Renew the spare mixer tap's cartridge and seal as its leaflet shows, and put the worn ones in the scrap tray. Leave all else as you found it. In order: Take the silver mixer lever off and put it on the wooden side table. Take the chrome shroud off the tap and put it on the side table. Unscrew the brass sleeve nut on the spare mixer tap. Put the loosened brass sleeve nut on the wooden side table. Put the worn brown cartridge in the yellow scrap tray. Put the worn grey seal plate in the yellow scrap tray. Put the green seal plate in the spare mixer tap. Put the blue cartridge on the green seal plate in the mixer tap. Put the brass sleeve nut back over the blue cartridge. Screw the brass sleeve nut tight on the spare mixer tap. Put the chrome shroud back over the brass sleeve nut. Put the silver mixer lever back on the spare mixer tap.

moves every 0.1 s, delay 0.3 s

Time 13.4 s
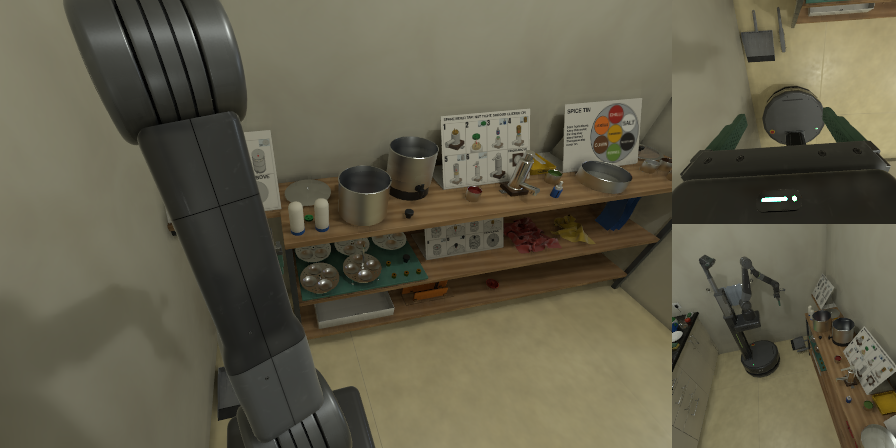C540 R453645373500600500597500524110e468516316

hold
B500499500
B501496501
B501491502
R501500500 B501487502
B502483503
B503479504
B503475504
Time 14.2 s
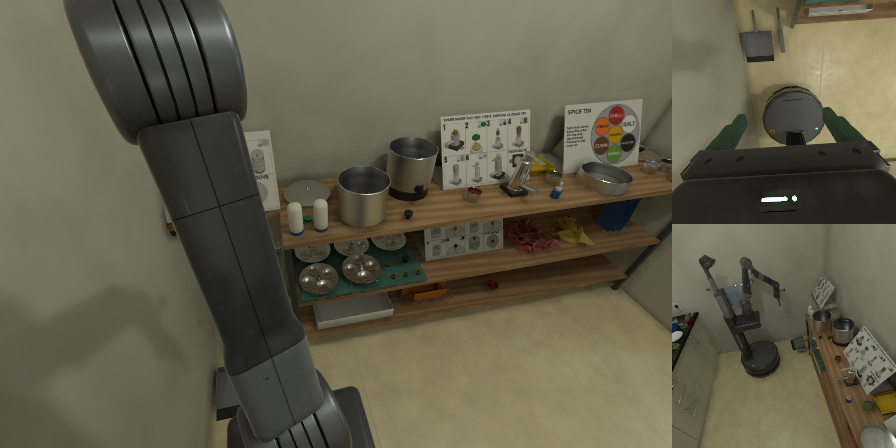C540 R453645373500600500597500524110e468516316

B504471505
B504467506
B505463506
B505460507
B506456508
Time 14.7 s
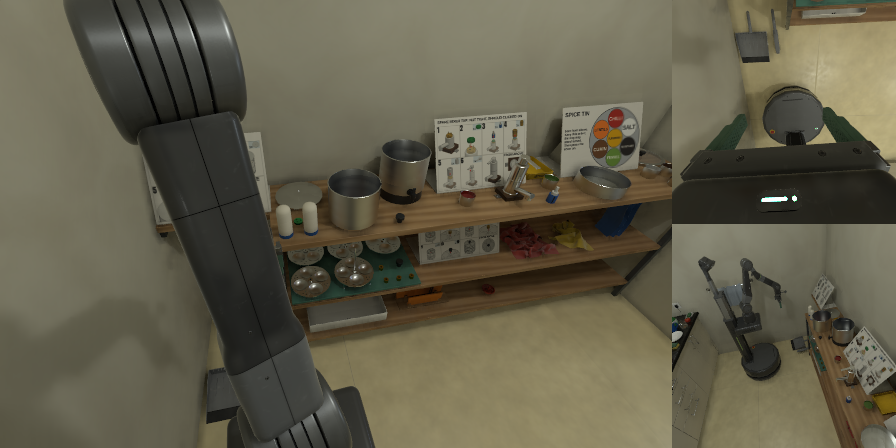C540 R453646373500600500597500524110e468516316

B506453508
B507450508
B507447509
B507444510
B508441510
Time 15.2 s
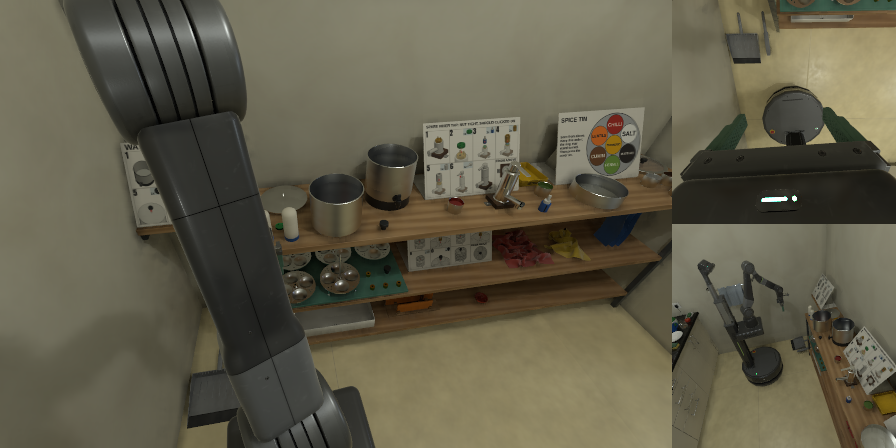C540 R453645373500600500597500524110e468516316

B509439511
B509437511
B508435511
B509433512
B509431512
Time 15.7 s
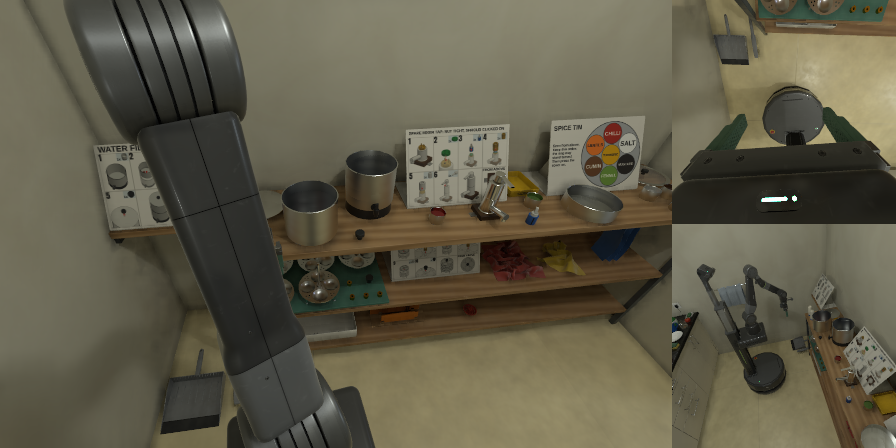C540 R453646373500600500597500524110e468516316

B509430512
B510429512
B510428513
B510427513
B510427513
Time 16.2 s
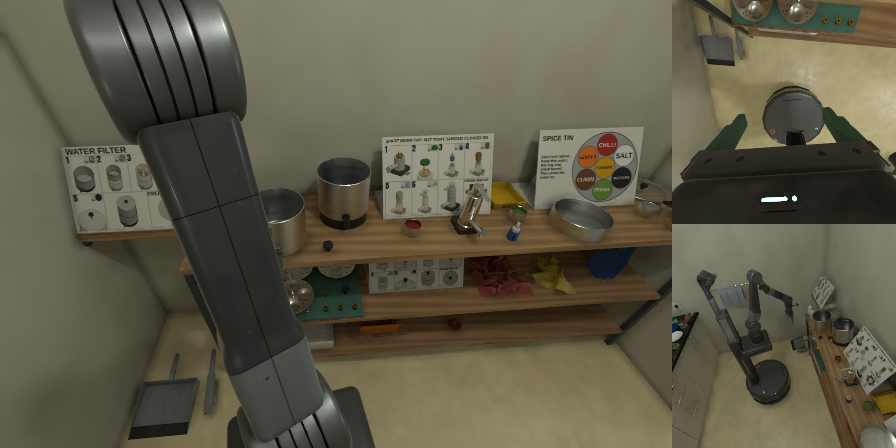C540 R453645373500600500597500524110e468516316

B510427513
B510427512
B510427512
B510428513
B509429513
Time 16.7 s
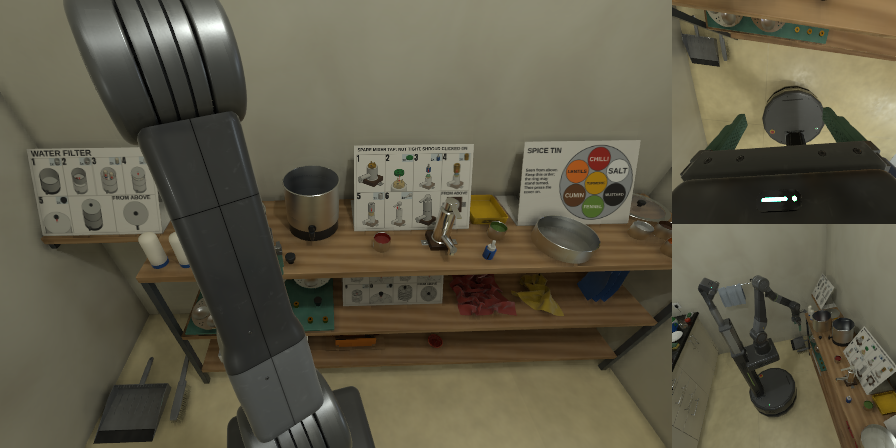C540 R453645373500600500597500524110e468516316

B509430512
B509431512
B509432512
B509434511
B509437511
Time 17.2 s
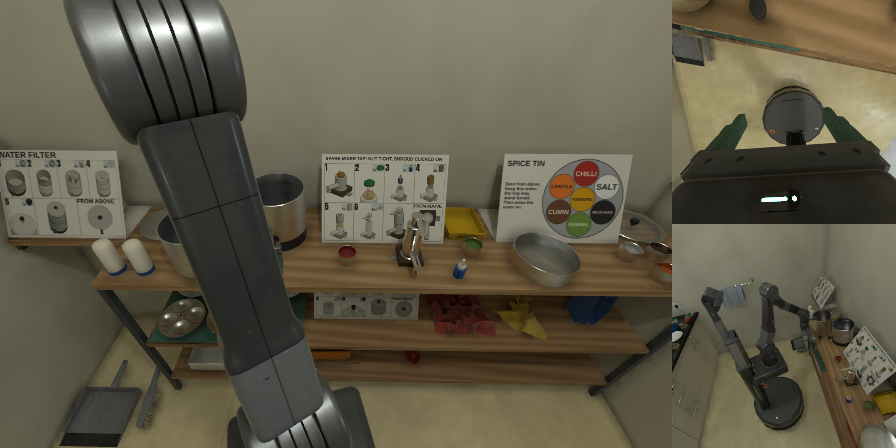C540 R452645373500600500597500524110e468516316

B508439511
B508441510
B508443510
B507446509
B506450509
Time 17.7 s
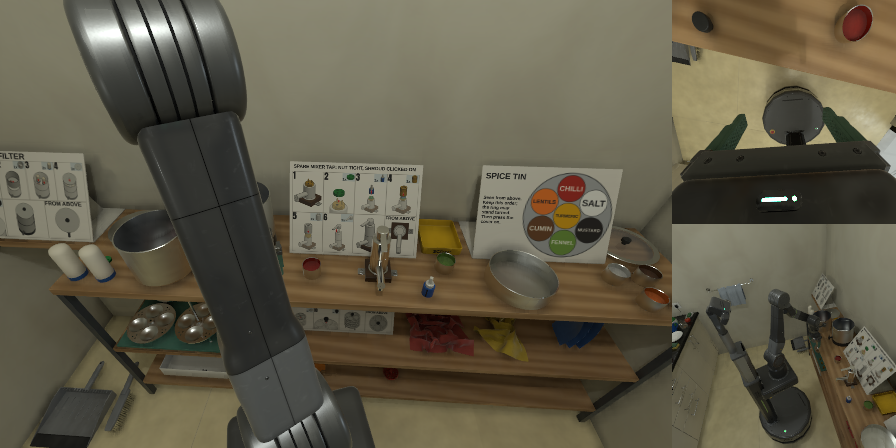C540 R452645373500600500597500524110e468516316

R500499499 B506453508
B506456508
B506459507
B505463506
B504467506
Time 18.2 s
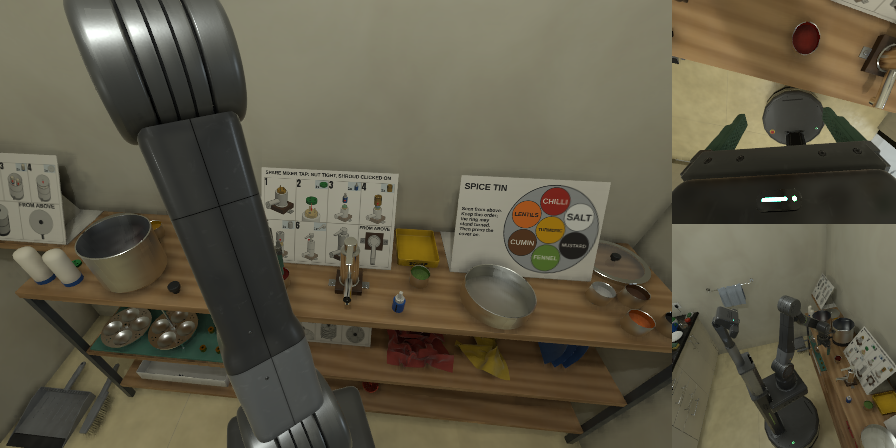C540 R452645373500600500597500524110e468516316

B504470505
B503474504
B503478504
B502483504
B502487502
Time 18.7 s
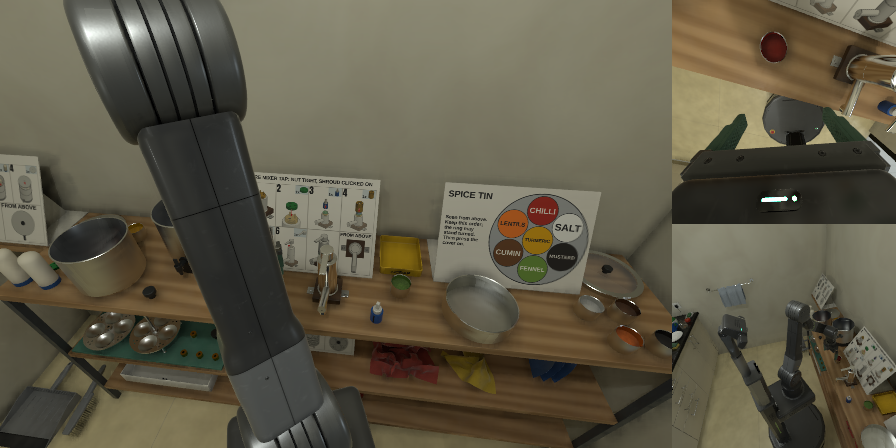C540 R452645373500600500597500524110e468516316

B501491501
B500495501
hold
hold
hold
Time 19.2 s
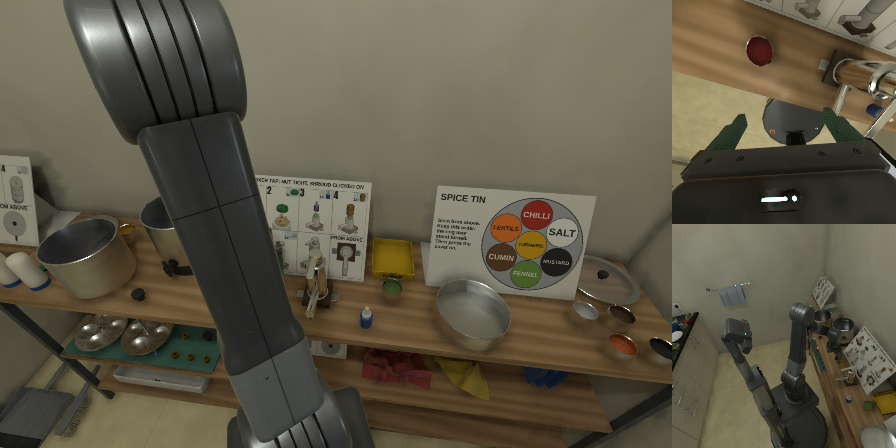C540 R452645373500600500597500524110e468516316

hold
R513489504500504500460
R526479509500508500460
R536472512500513500460
R540469514500518500500
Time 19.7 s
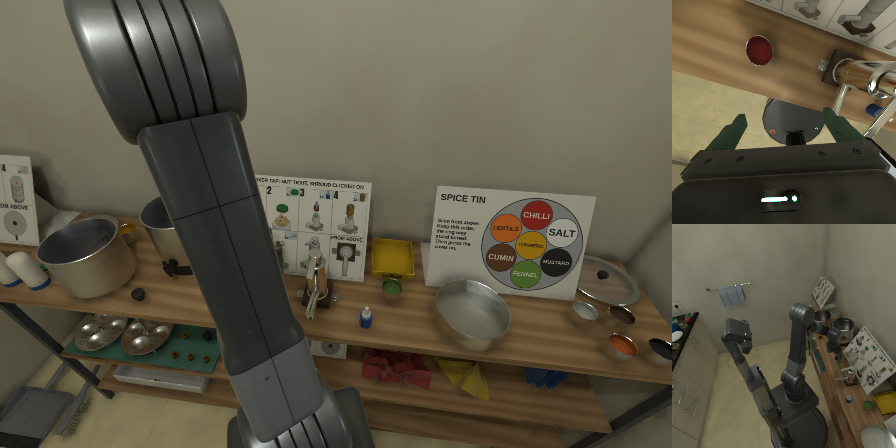C540 R455644374500600500598500522110e470515315

R543471516500519500467
R543477516500518499500
R534492512500513499500
R523506508500507499500
R511510504
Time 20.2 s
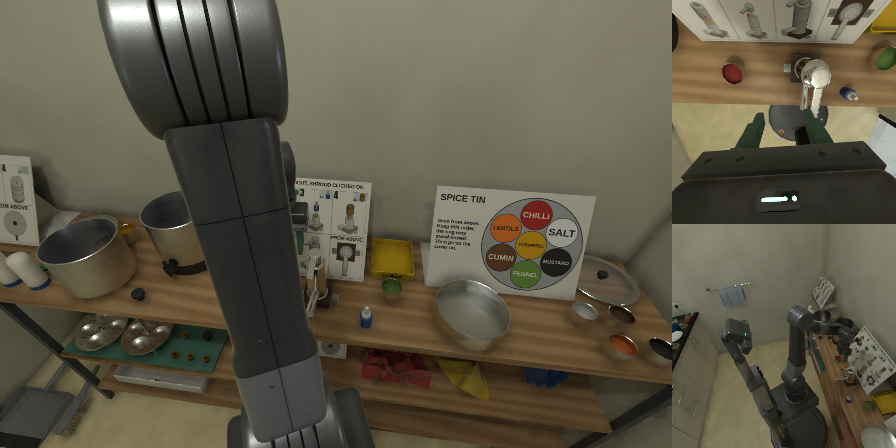C540 R476629382499600500600501491056e480512310

R503508501
R500505499
hold
hold
hold
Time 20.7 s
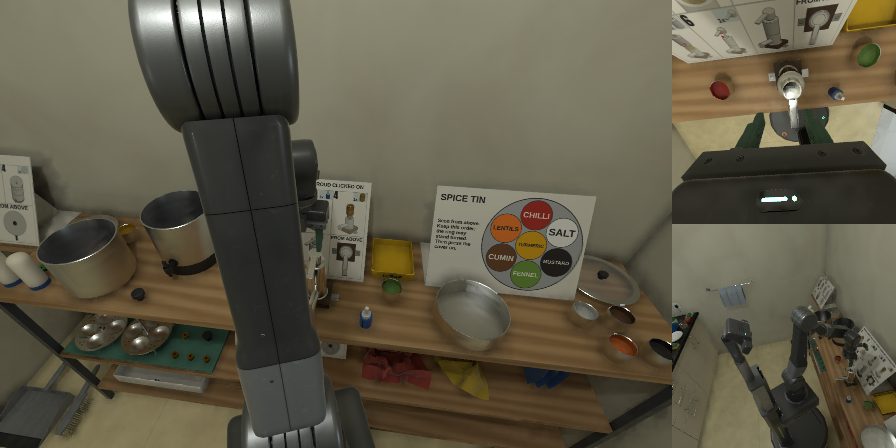C540 R483632384500600500599500484056e481513314

hold
hold
R500499499
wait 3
R506509505
R511518511
R511526514500499500500
R509529511501498500500
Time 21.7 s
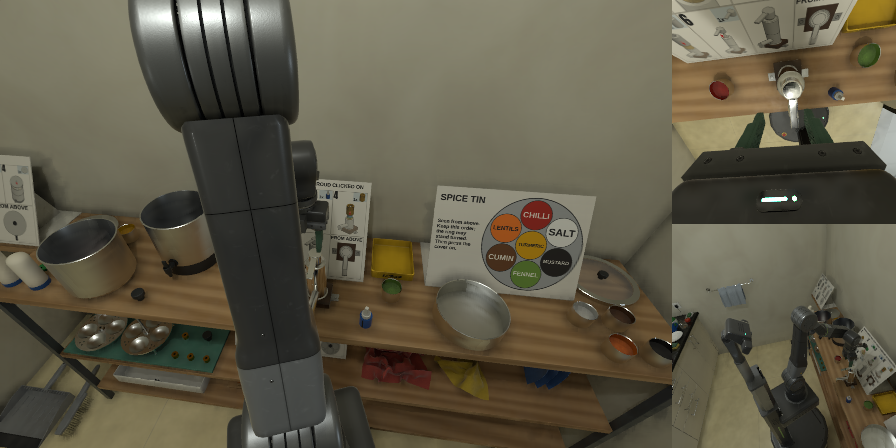C540 R484634385500600500599500485056e481514316

R506524506
R502515501
R500507499500500500500
hold
hold
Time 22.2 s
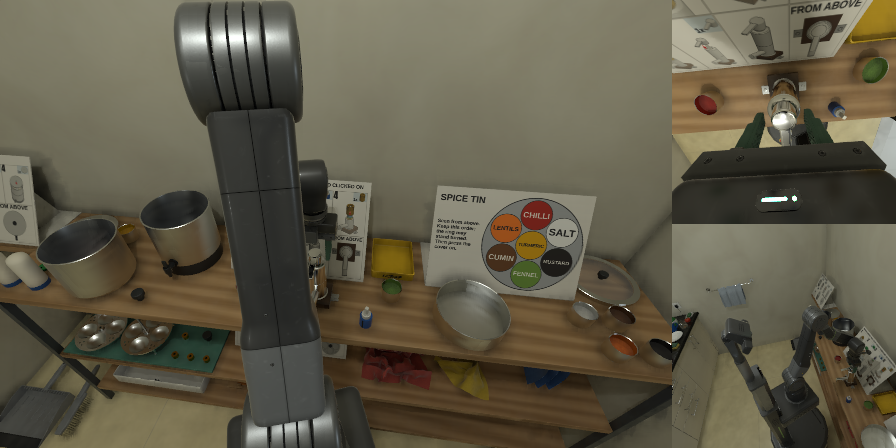C540 R487647390500600500599500486056e480519329

R500499499500500500460
R500499499500500500460
R500499499500500500460
R500500499500500500460
R500500499500500500490
R500500499500500500490
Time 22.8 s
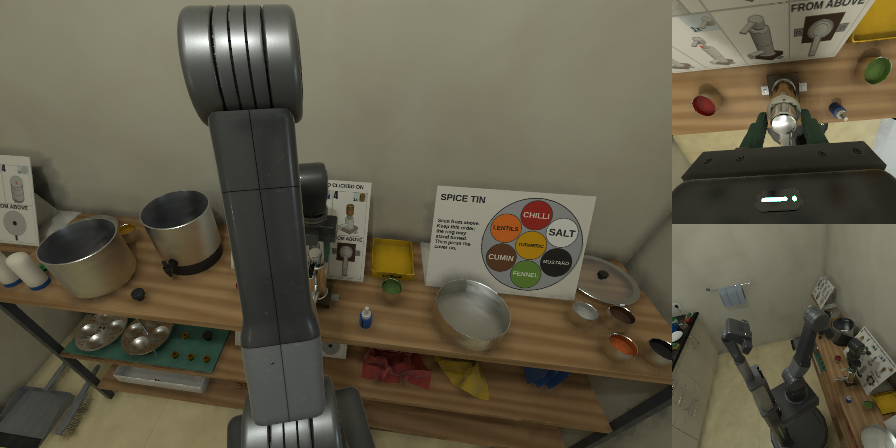C540 R487647390500600500599500486035e480519329

R500500499500500500490
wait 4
R500489499
R499478499
R494474498
R486479497
R472494495
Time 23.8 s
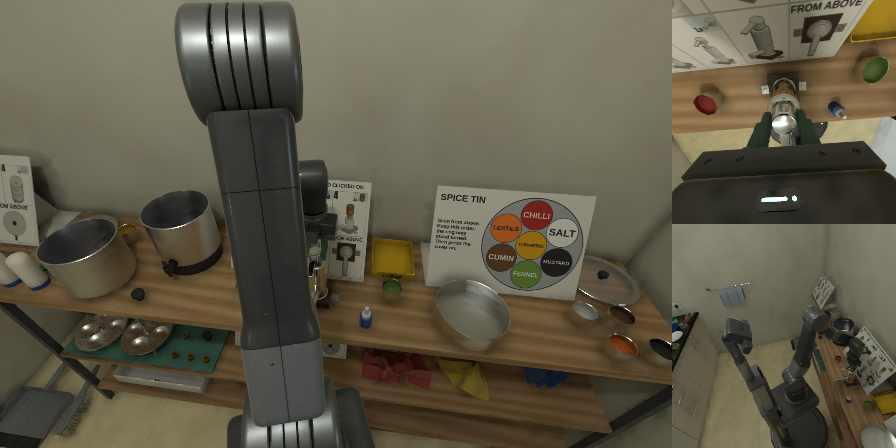C540 R487644390500600499599500486035e480518328

R460510492499501500500
R458524492
R462534493499501501500
R470542494
R478548495499500501500
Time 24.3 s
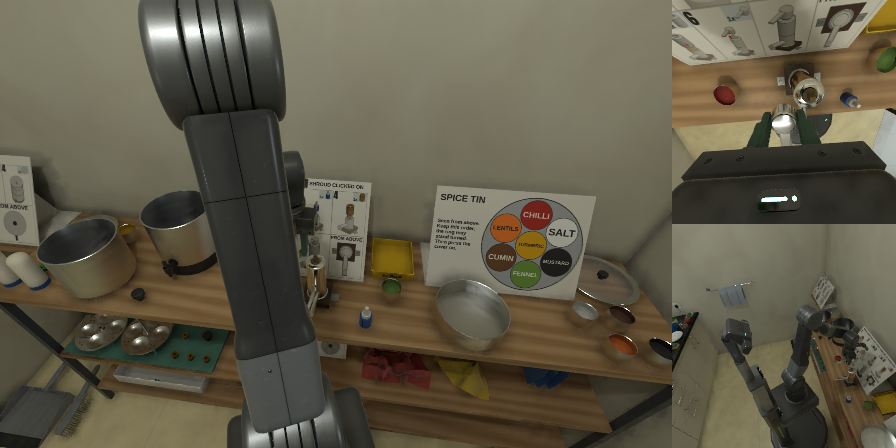C540 R473641388501600499599499485035e477516323

R486551496498501501500
R491552498
R495550498
R498546498
R500534499500500500500
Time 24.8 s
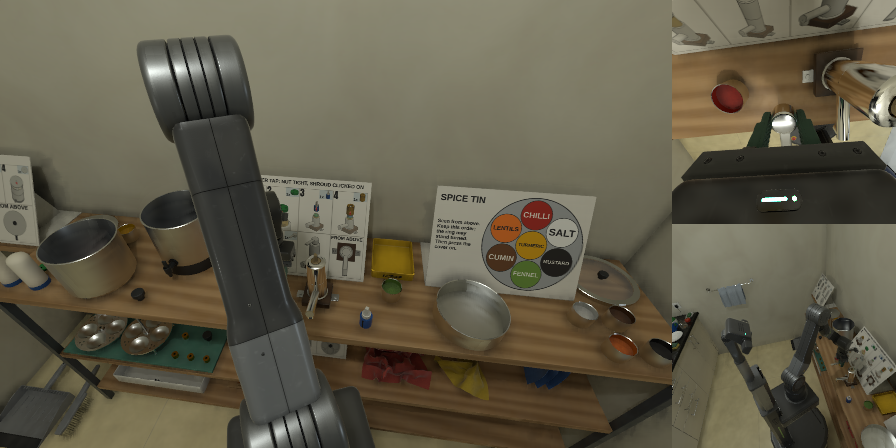C540 R460670385500600496599500484035e462530343

R501520499500500500521
R501508499
hold
hold
hold
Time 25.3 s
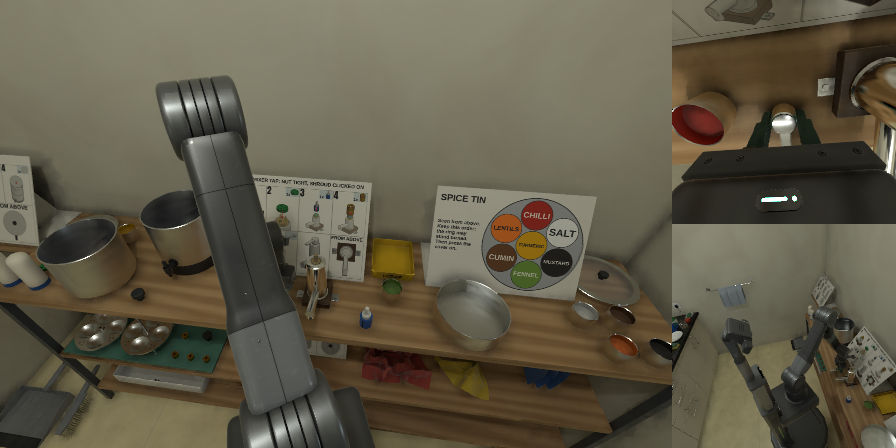C540 R459686385500600496599500484035e456541354

hold
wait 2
R500485499500500500516
R501469500
R502457500
R503451500
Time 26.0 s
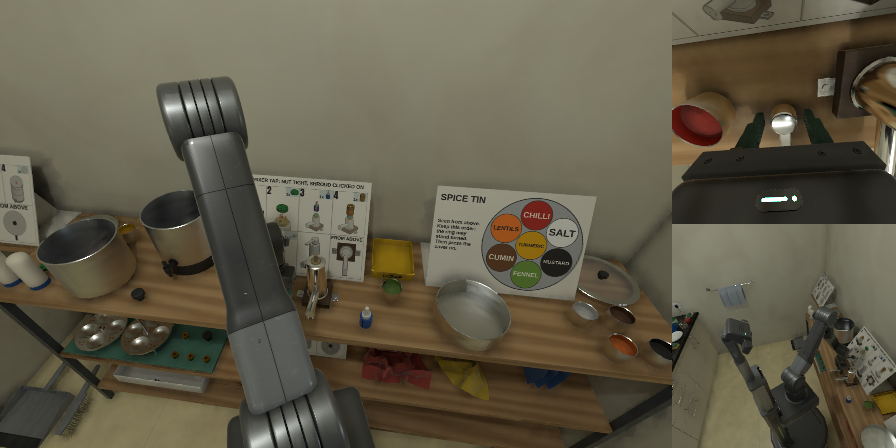C540 R459684384500600496599500484056e457539353

R505449500501499500500
R507449501
R511450501
R515452502501500500500
R523457503501499500500
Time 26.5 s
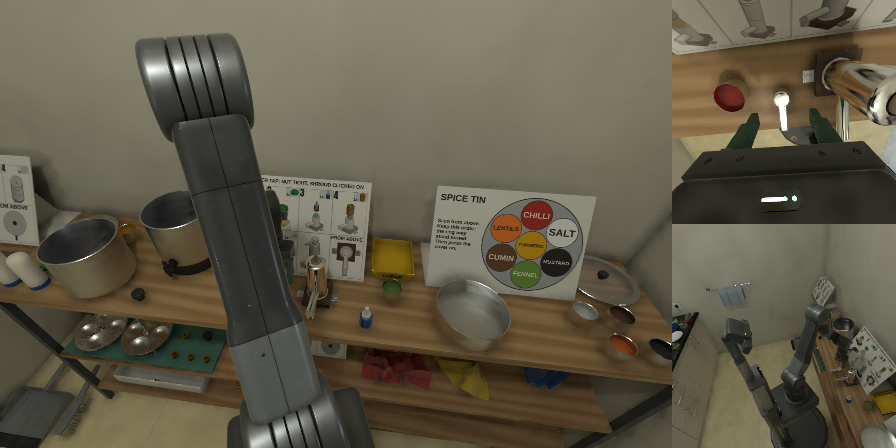C540 R461657385500600497599500485072e466523334

R530465505
R537480507
R540496507501500499500
R534515506501499499500
R525531504501499499500
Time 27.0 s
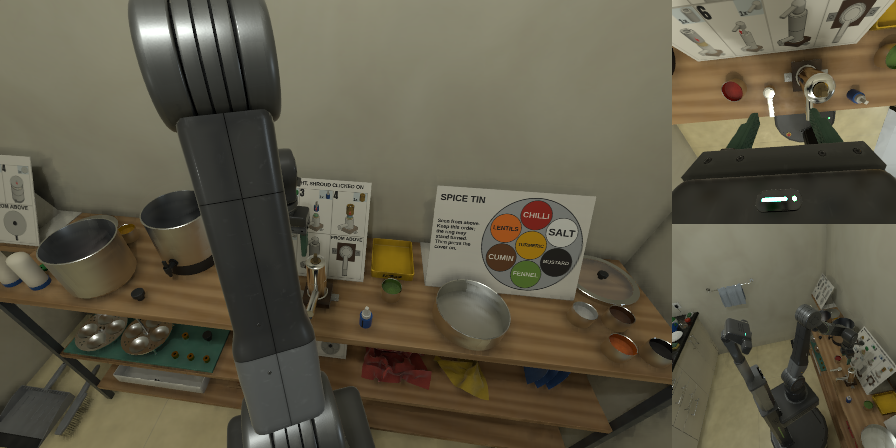C540 R475637388499600498599501486072e477516321

R514541503
R506543500
R502534499
R500521499501500500500
R500509499
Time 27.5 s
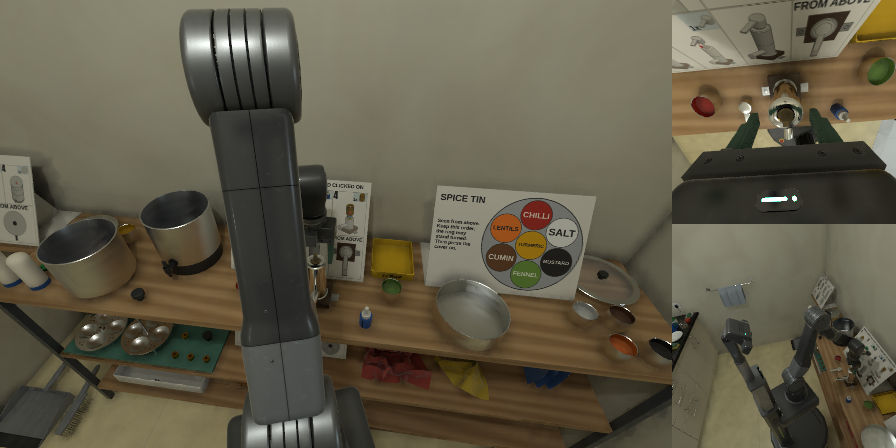C540 R487654390500600499599500487072e479522335

hold
hold
R500499499500500500460
R500499499500500500460
R500499499500500500460
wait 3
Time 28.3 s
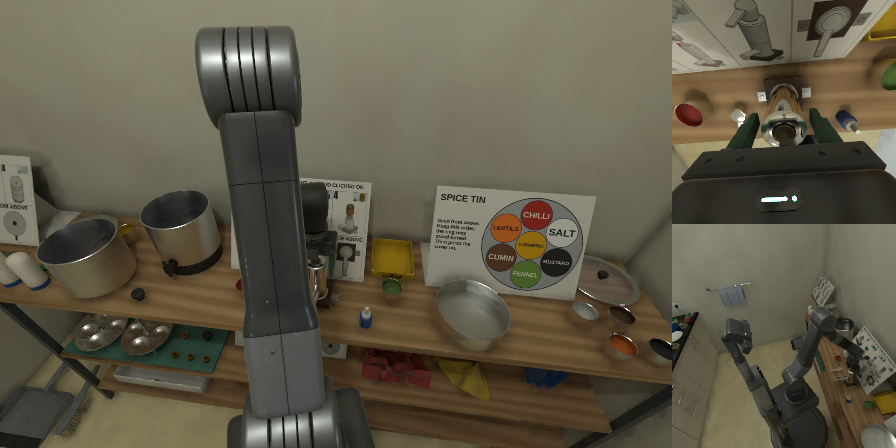C540 R487660390500600500599500487072e479524339

hold
R500500499500500500460
R500500499500500500490
R500500499500500500490
R500500499500500500490
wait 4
R500490499
R500478499
R500463499
R500455499
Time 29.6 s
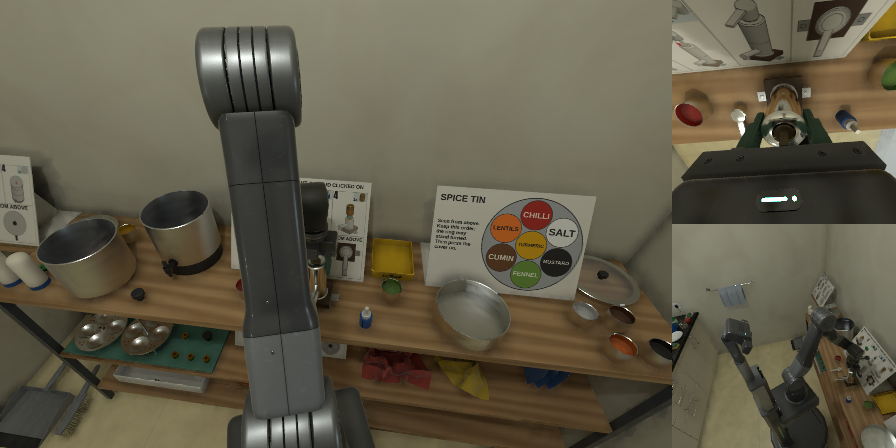C540 R487659390500600500599500487054e479524338

R504453499
R510456499
R522468497500500500500
R533482496
R539500496
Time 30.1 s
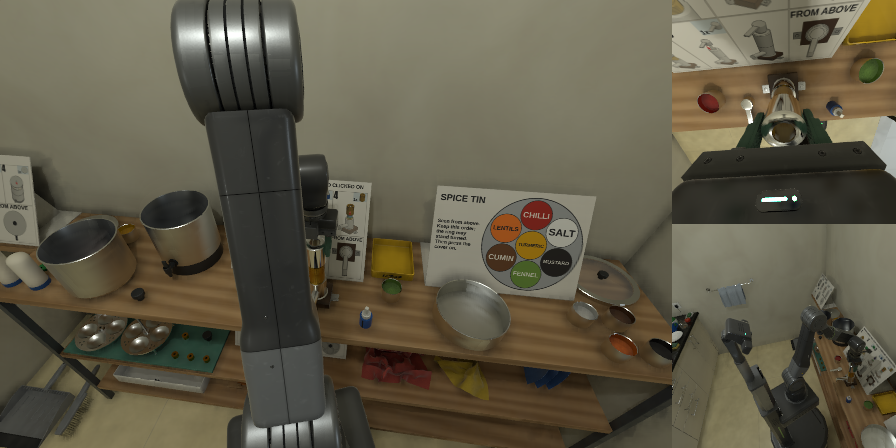C540 R489637390500600500599500487054e482515321

R539515497
R532530497
R524541497
R516548498
R510550498
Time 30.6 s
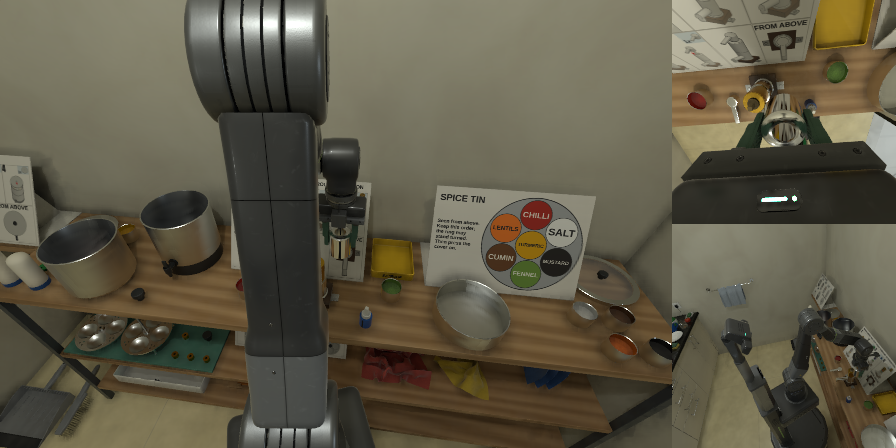C540 R507636389499600500599501487054e489516324

R507550498
R504549499
R502547499
R501543499
R500531499
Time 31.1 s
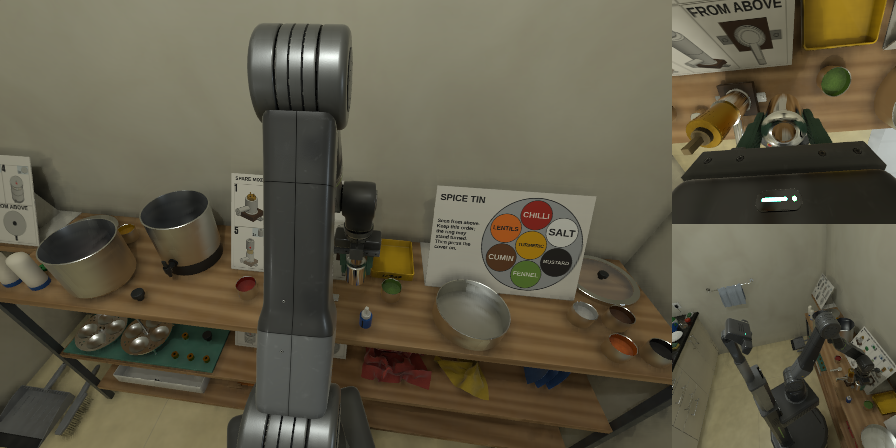C540 R515663388500600499599500487054e493528345

R500518499501500500518
R499507498
hold
hold
hold
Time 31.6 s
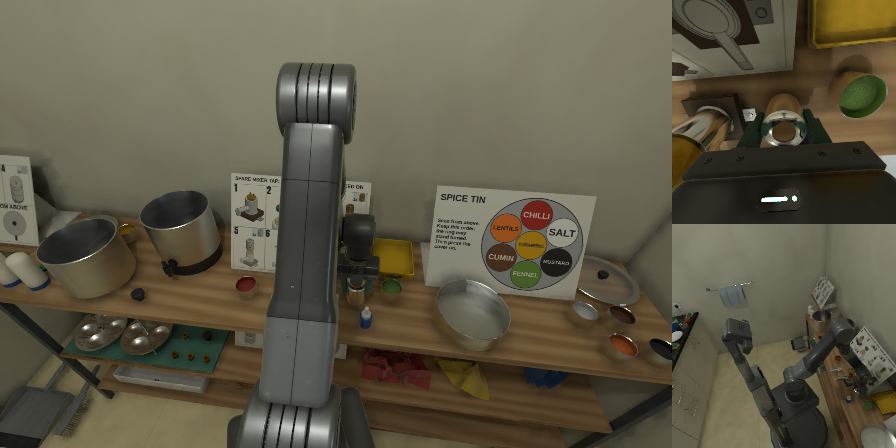C540 R515681388500600500599500487054e495537357

hold
R500499499
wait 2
R499483499500506500492
R498468500500515500500
R492464499500531500500
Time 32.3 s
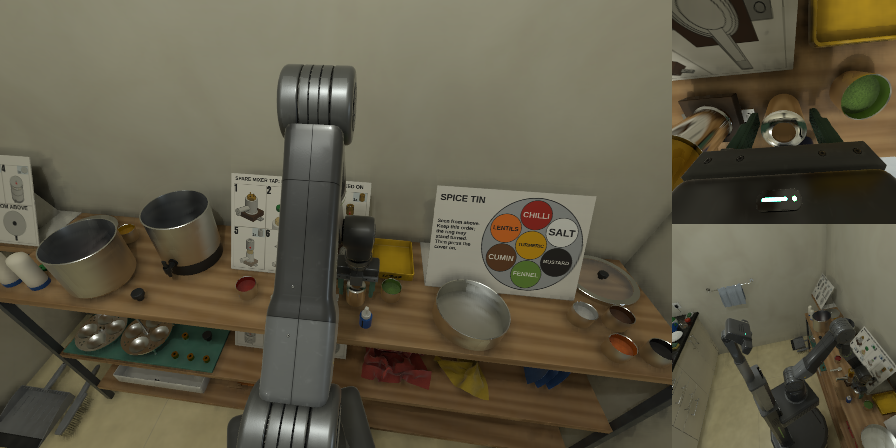C540 R515681388500600500599500487072e495537357

R485467500500544500500
R478471501500549500500
R474475501499551500500
R471479501499552500500
R469482502500551500500
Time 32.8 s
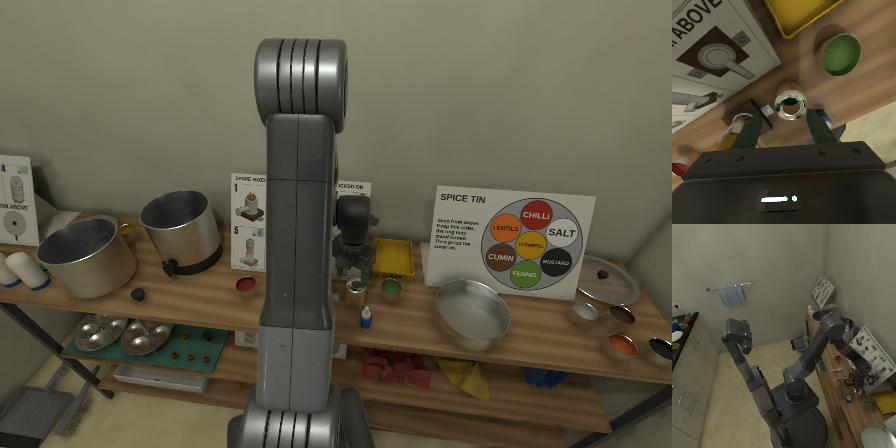C540 R509663388500600500572500430064e490526343

R468484502501551500500
R468487502501550500500
R475498501500544501500
R483510501500536501500
R492517501500523501500
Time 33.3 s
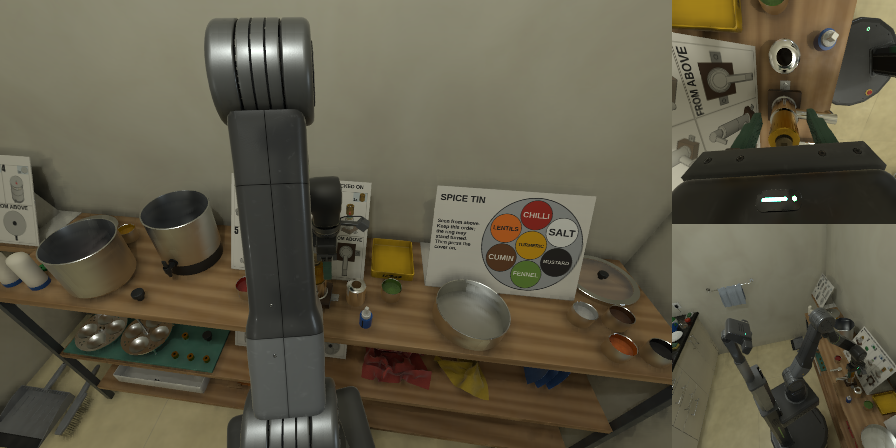C540 R494654390501600500491500400064e483522336

R498517499500511500460
R500510499501504500460
R500503499501501500460
R500500499500500500500
R500499499500500500460
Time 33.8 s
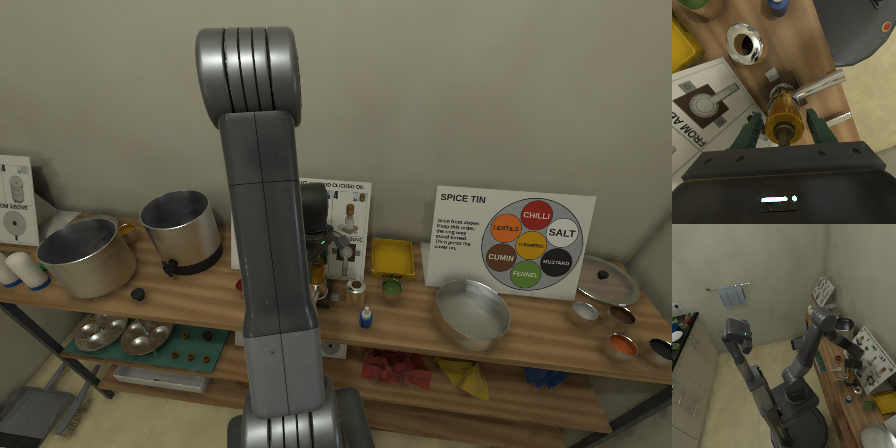C540 R487661390500600500446500416064e478525340

R500499499500500500490
R500499499500500500490
R500499499500500500490
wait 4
R500499499500478500500
R500499499500455500500
R500499499500448500500
R500499499500448500500
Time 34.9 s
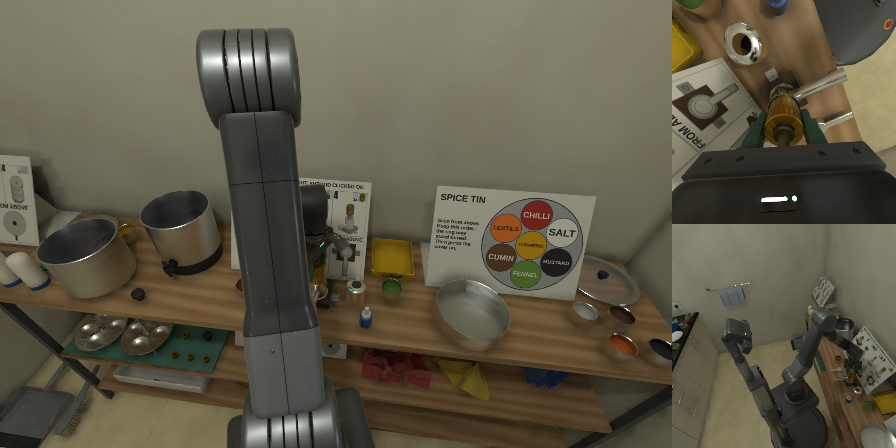C540 R487661390500600500450500414046e478525340

R500499499500448500500
R501499499500448500500
R500499499500448500500
R500499500500448500500
R500499500500448500500
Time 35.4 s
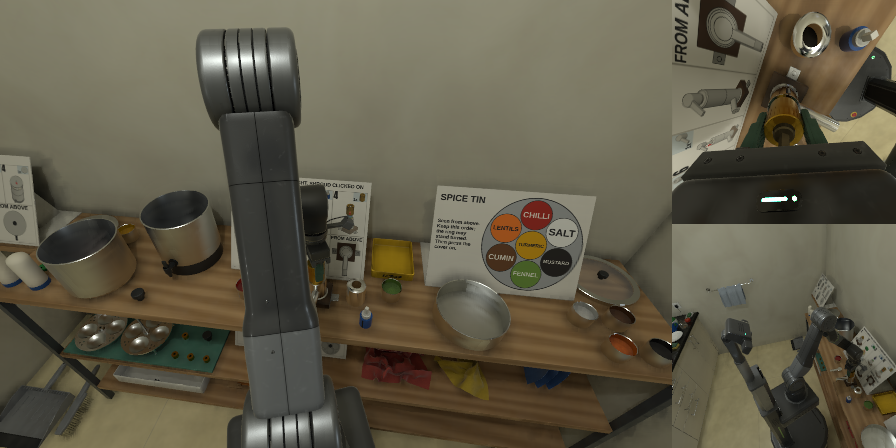C540 R487661390500600500553500415046e479525340

R500499500500448500500
R500499500500448500500
R500499500500449500500
R500499500500449500500
R500499500500448500500
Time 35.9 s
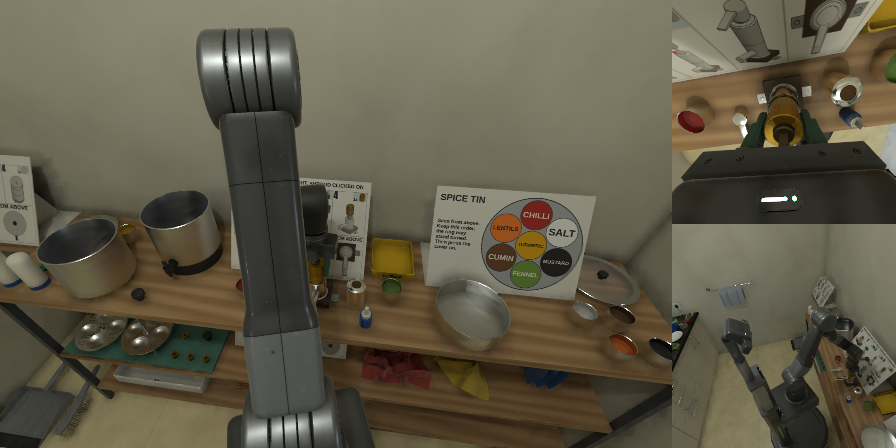C540 R487661390500600500600500499046e479525340

R499499500500448500500
R499499500500448500500
R499499500500448500500
R499499500500448500500
R499499500500448500500
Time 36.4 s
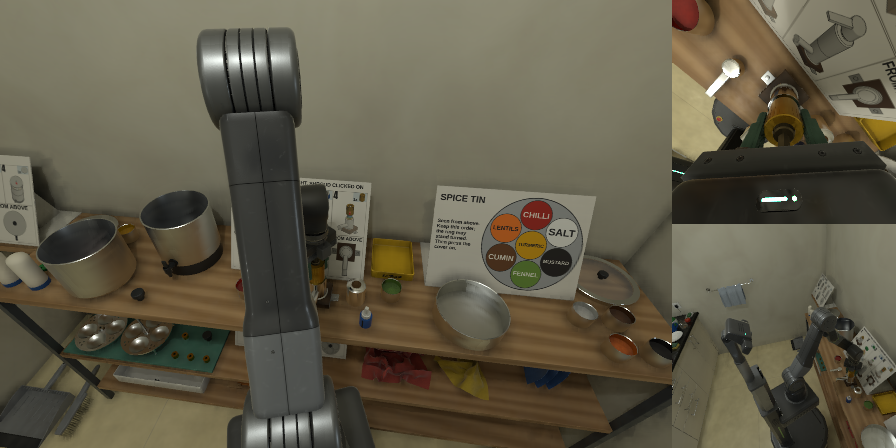C540 R487661390500600500555500584046e478525340

R499499500500449500500
R499499499500449500500
R499499499500448500500
R499499499500448500500
R499499499500448500500
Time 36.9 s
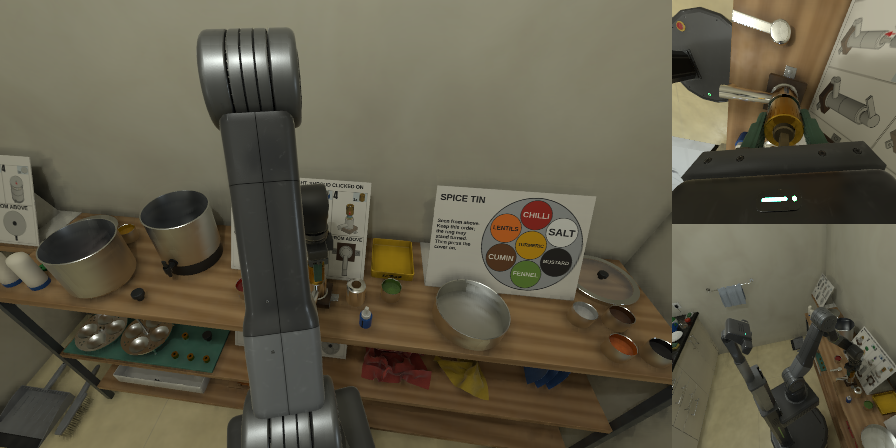C540 R488661390500600500460500592046e478525340

R499499499500448500500
R499499499500452500500
R499499499500471500500
R500499499500490500500
hold
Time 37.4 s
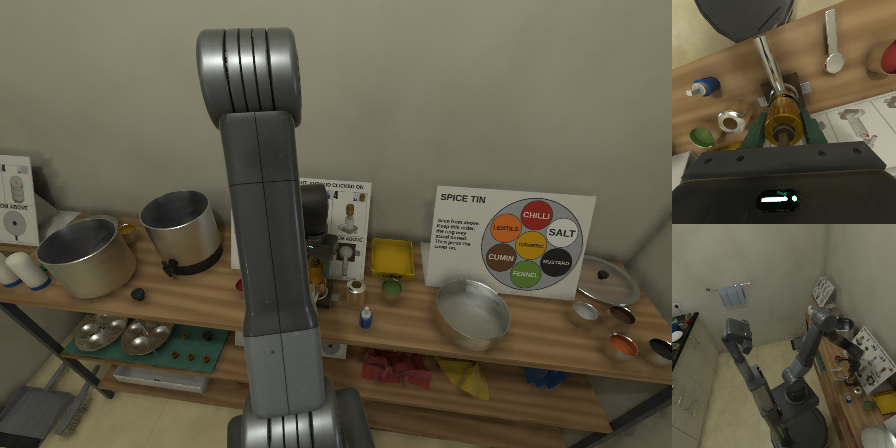C540 R487661390500600500402500518046e478525340

hold
R500499499500500500514
R500499499500500500510
hold
hold
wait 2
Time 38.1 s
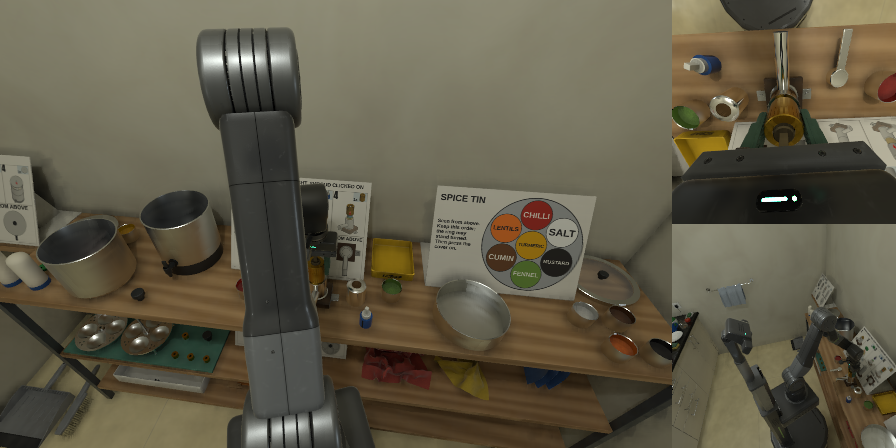C540 R488661390500600500400500509050e479525340

R500500499500504500500
R500500499500522500500
R500499499500540500500
R500499499500548500500
R500499499501550500500
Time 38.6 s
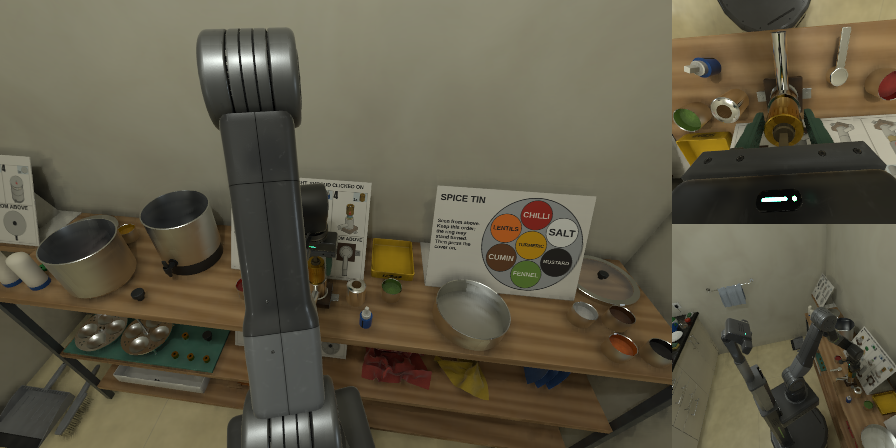C540 R488661390500600500403500524056e479525340

R500500499500550500500
R499500499500550500500
R500500499500550500500
R500499499500550500500
R500499499500550500500
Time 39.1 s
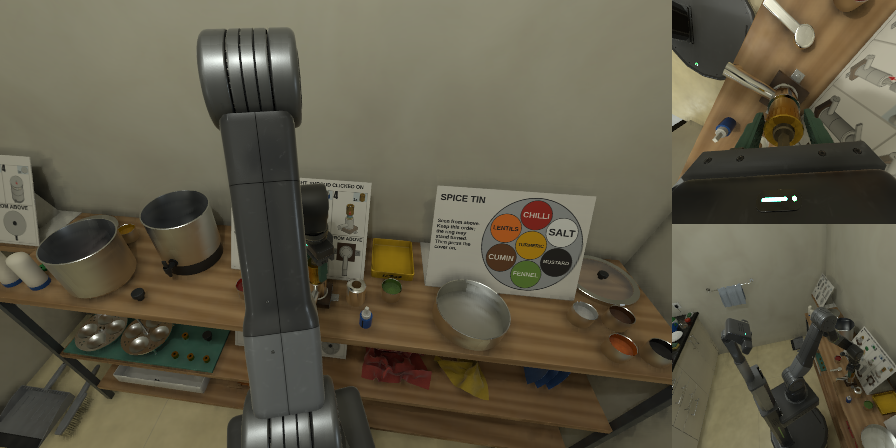C540 R487661390500600500463500593056e479525340

R500499499500550500500
R500499499500550500500
R500499499500549500500
R500500499500549500500
R500500499500550500500
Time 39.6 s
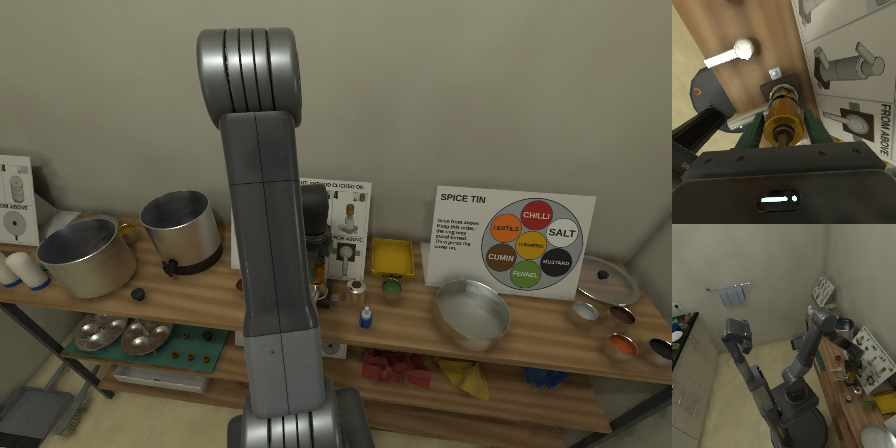C540 R487661390500600500555500583056e479525340

R500499499500550500500
R500499499500550500500
R500499499500550500500
R500500499500550500500
R500500499500550500500
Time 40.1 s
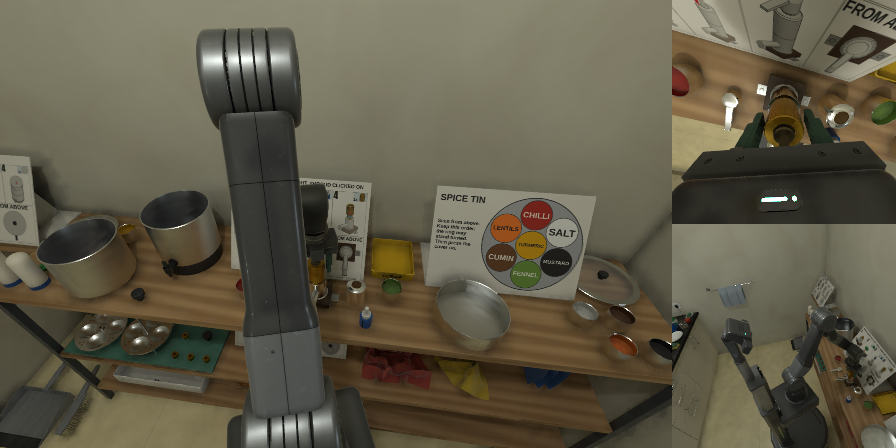C540 R487661390500600500600500503056e479525340

R500499499500550500500
R500499499500550500500
R500499499500550500500
R500499499501550500500
R500499499501550500500
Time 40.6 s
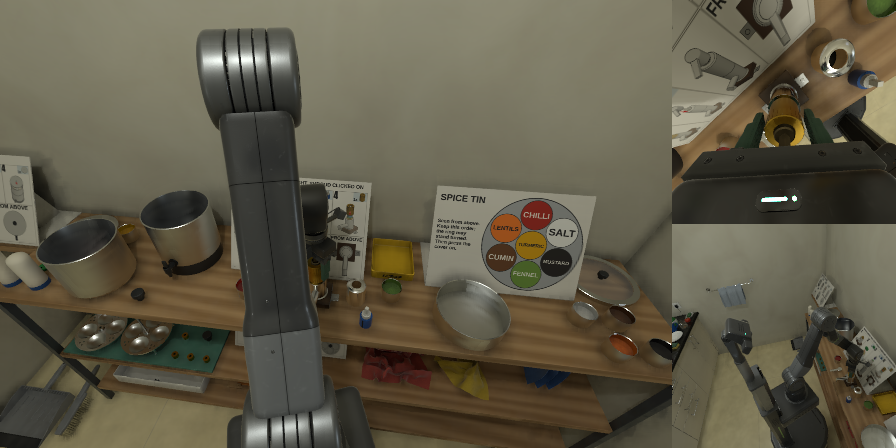C540 R487661390500600500559499419056e479525340

R500500499500549500500
R500500499500546500500
R500499499500529500500
R500499499
hold
